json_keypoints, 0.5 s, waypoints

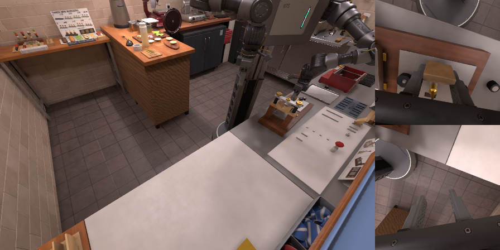R 432 -350 1182, 0 0 -100, 90 -45 0, 42. L 273 156 930, 0 0 -100, -55 83 0, 43. Base. Camera 1112 -696 1580, -70 8 -71, 10 99 0
{"right": {"points": [431.5, -350.3, 1302.3, 404.1, -336.2, 1182.3, 459.2, -363.7, 1182.3]}, "left": {"points": [272.9, 156.9, 1049.8, 255.4, 182.7, 929.7, 290.4, 130.2, 929.9]}, "base": [0.0, 0.0, 0.000]}

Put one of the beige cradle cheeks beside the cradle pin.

{"right": {"points": [431.6, -350.7, 1302.1, 404.2, -336.6, 1182.1, 459.3, -364.0, 1182.1]}, "left": {"points": [272.0, 154.9, 1046.5, 258.0, 177.8, 926.6, 287.4, 133.6, 926.5]}, "base": [-0.1, 0.0, 0.000]}
